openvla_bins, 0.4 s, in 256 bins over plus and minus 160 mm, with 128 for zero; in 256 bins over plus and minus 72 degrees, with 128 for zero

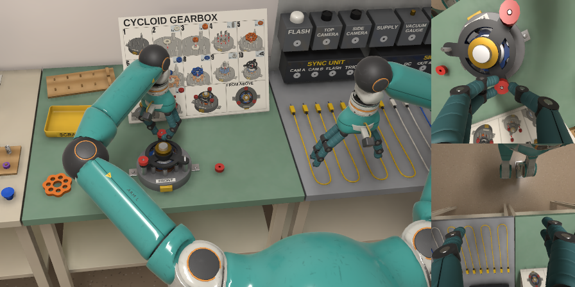R 299 27 1204, -4 69 72, -99 7 -12, 126, tips 0 -75 146, 12 74 147, -12 74 147. L -145 -32 1401, -1 70 71, -94 -25 23, 15, tips 0 16 144, 12 -15 145, -12 -16 146. Base. Camera 1081, 4 -69 -72

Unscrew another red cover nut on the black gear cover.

128 128 128 128 128 128 255 128 128 128 128 128 128 128 128 128 129 129 127 132 67 65 1 128 128 128 128 128 128 128 128 128 128 128 128
